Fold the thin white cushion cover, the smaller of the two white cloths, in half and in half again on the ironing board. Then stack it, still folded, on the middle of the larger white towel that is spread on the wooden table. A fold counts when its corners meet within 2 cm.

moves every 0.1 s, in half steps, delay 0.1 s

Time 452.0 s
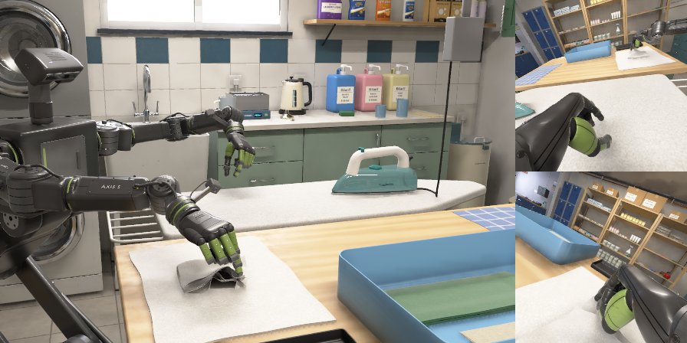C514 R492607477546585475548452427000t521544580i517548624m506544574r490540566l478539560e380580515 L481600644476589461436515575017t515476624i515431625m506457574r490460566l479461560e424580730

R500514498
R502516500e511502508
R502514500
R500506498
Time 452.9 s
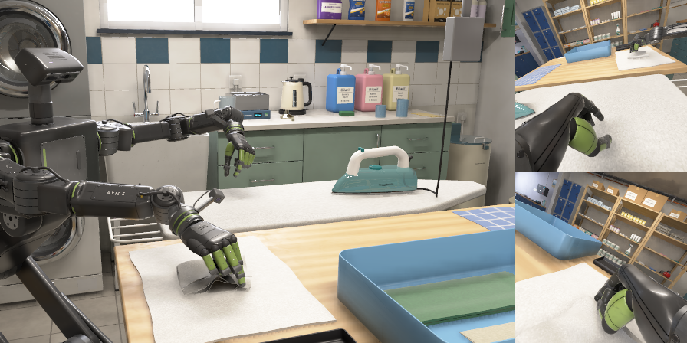C514 R493612477546585475548452427000t521544580i517548624m506544574r490540566l478539560e382581517 L481600644476589461436515575017t515476624i515431625m506457574r490460566l479461560e424580730

R502478513
R499488516
hold
R498498502
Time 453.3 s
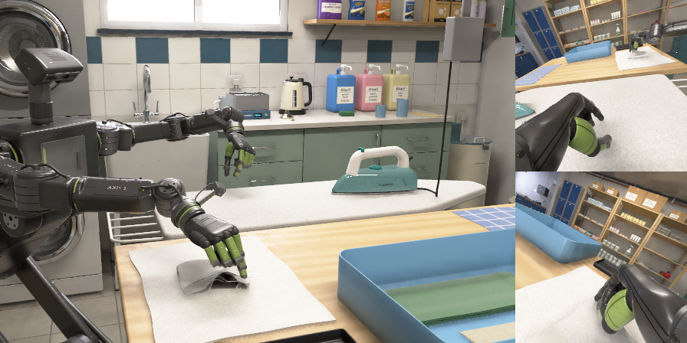C514 R494608479546585475548452427000t521544580i517548624m506544574r490540566l478539560e382580517 L481600644476589461436515575017t515476624i515431625m506457574r490460566l479461560e424580730

hold
hold
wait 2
R498506500
R498516500
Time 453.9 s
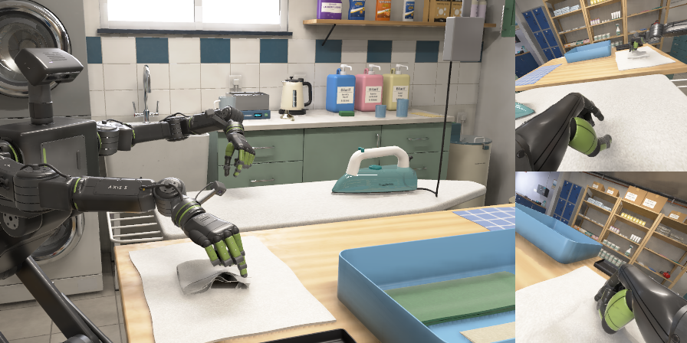C514 R494608479546585475548452427000t521544580i517548624m506544574r490540566l478539560e382580517 L481600644476589461436515575017t515476624i515431625m506457574r490460566l479461560e424580730

R498520500
R500514500
R498506500
hold
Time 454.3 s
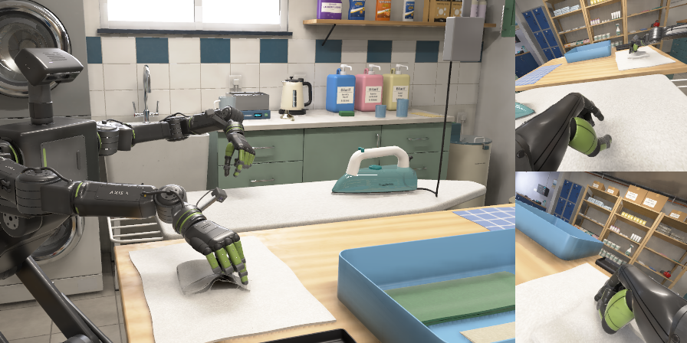C514 R494612479546585475548452427000t521544580i517548624m506544574r490540566l478539560e383581518 L481600644476589461436515575017t515476624i515431625m506457574r490460566l479461560e424580730

R496498499
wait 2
R500500500
R504498501
R506498503
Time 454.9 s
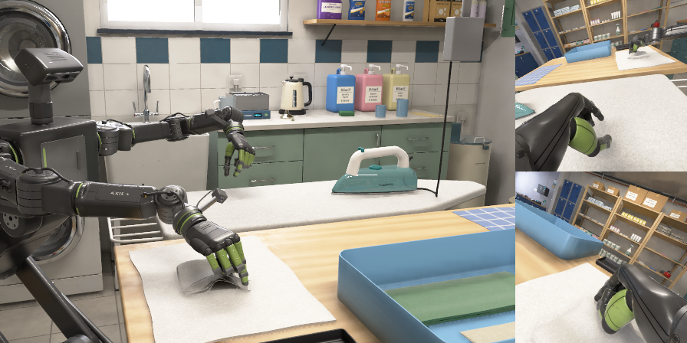C514 R494613479546585475548452427000t521544580i517548624m506544574r490540566l478539560e383582518 L481600644476589461436515575017t515476624i515431625m506457574r490460566l479461560e424580730

R506498503
R504498501
R504498499
R504498501
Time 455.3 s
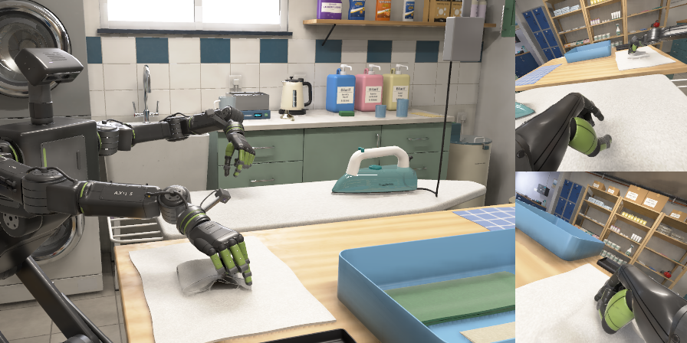C514 R496613480546585475548452427000t521544580i517548624m506544574r490540566l478539560e385582521 L481600644476589461436515575017t515476624i515431625m506457574r490460566l479461560e424580730

R504498503
hold
hold
hold
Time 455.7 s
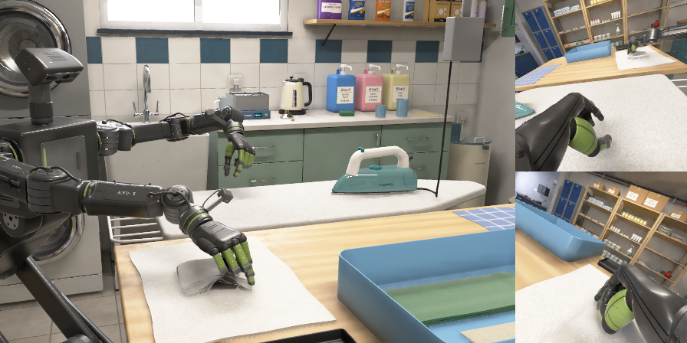C514 R497613480546585475548452427000t521544580i517548624m506544574r490540566l478539560e387582523 L481600644476589461436515575017t515476624i515431625m506457574r490460566l479461560e424580730

R498480498
R498464498
R488452498504502503500
R473454493507502505500
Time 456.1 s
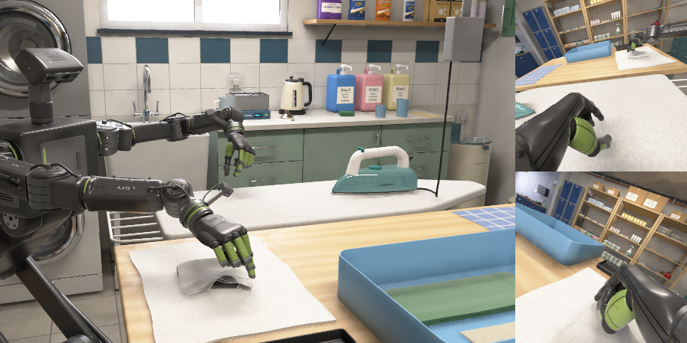C514 R497608480546585475548452426000t521544580i517548624m506544574r490540566l478539560e387580523 L481600644476589461436515575017t515476624i515431625m506457574r490460566l479461560e424580730

R460454488509502506500
R448462484511504506500
R446470484513506507500e462474464
R444480483513506507500
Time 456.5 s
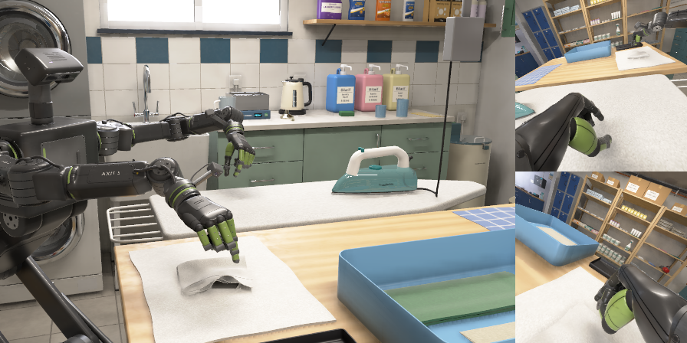C514 R489600478541589480548460422000t521544580i517548624m506544574r490540566l478539560e381575516 L481600644476589461436515575017t515476624i515431625m506457574r490460566l479461560e424580730

R445486481513506509500
R449492480513504509500
R468496488509502504500
R487498495
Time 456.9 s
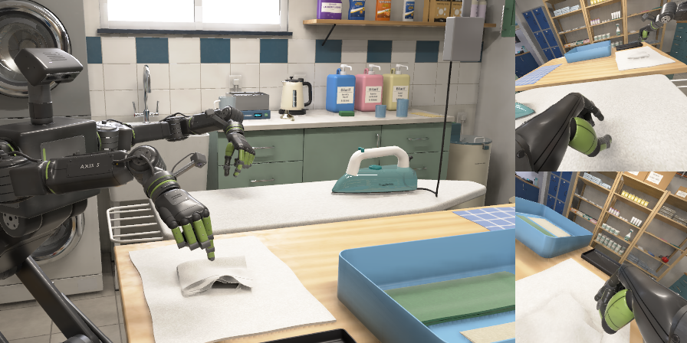C514 R478598474536592486547470417000t521544580i517548624m506544574r490540566l478539560e373572509 L481600644476589461436515575017t515476624i515431625m506457574r490460566l479461560e424580730

hold
hold
R490514500494498497500
R482530501489496494500
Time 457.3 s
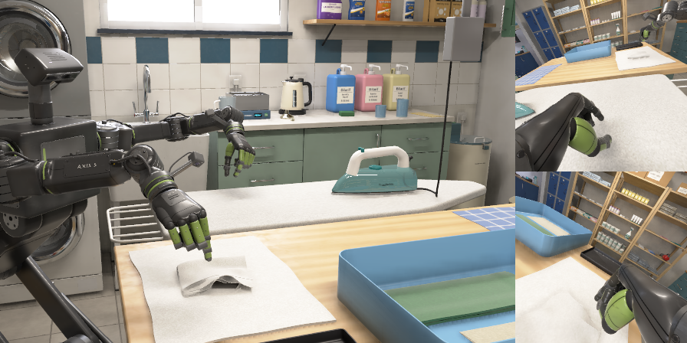C514 R477598474536592487547470417000t521544580i517548624m506544574r490540566l478539560e372572508 L481600644476589461436515575017t515476624i515431625m506457574r490460566l479461560e424580730

R477538502485494493500
R481536504487494491500
R487536506493496495500 L498498500
R493532503
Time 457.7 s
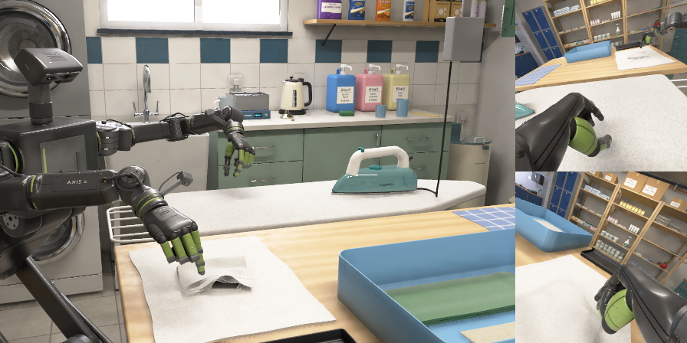C514 R474606474542589480548460422000t521544580i517548624m506544574r490540566l478539560e365577503 L481600644476589461436515575017t515476624i515431625m506457574r490460566l479461560e424580730

R497524504500498500500
R499520504e502504500
R506512503
R515506505
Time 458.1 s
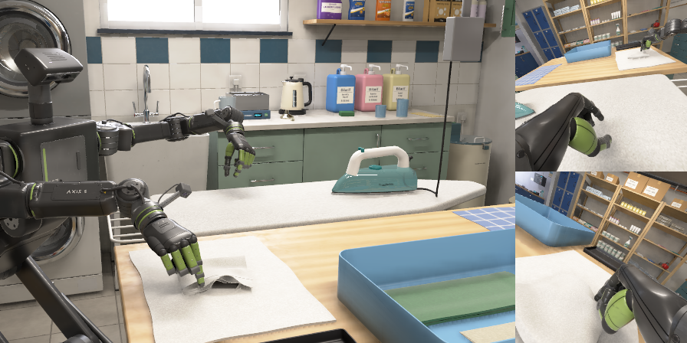C514 R474611475542589480549459423000t521544580i517548624m506544574r490540566l478539560e364580502 L481600644476589461436515575017t515476624i515431625m506457574r490460566l479461560e424580730

R519504508
R521502508498500500500
R519500506496500497500
R517498505
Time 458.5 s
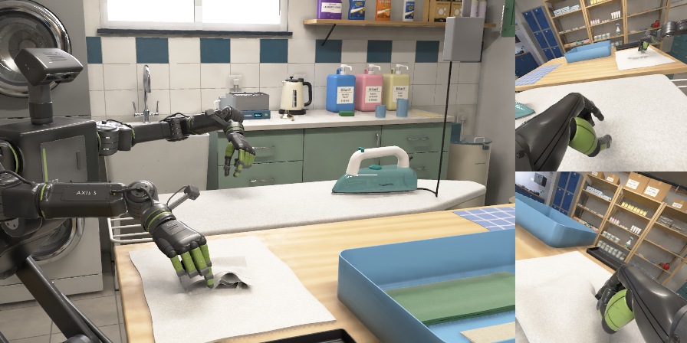C514 R479612477542588479549459423000t521544580i517548624m506544574r490540566l478539560e368580505 L481600644476589461436515575017t515476624i515431625m506457574r490460566l479461560e424580730

R515498505498500498500
R517498505498498498500
R517500505496498497500
R517498505
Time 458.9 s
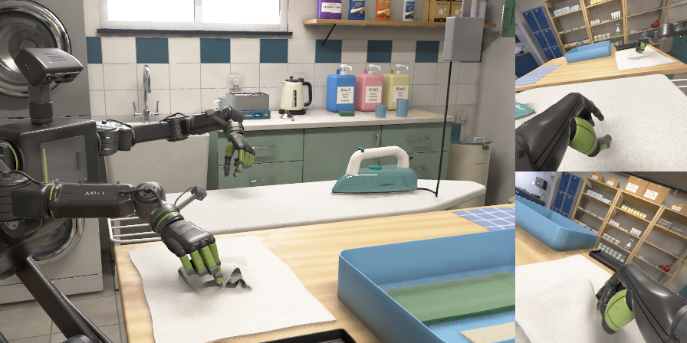C514 R483612478544587478549457424000t521544580i517548624m506544574r490540566l478539560e372581507 L481600644476589461436515575017t515476624i515431625m506457574r490460566l479461560e424580730

R516498503496500497500
R516498503496500497500
R518500503496500497500
R518498503496498497500
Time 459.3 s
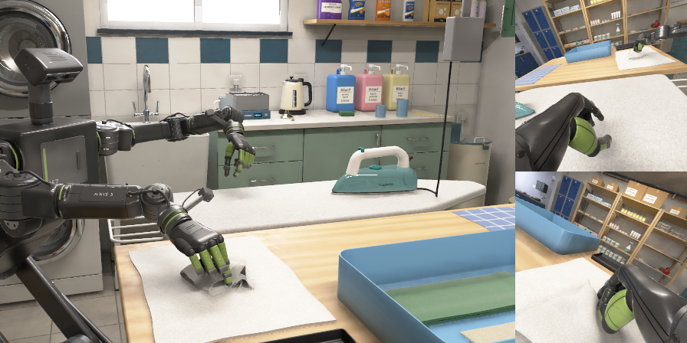C514 R487613479545586476548454425000t521544580i517548624m506544574r490540566l478539560e375582510 L481600644476589461436515575017t515476624i515431625m506457574r490460566l479461560e424580730

R518498503
R518498503498500500500
R518498503
R518498503498500498500
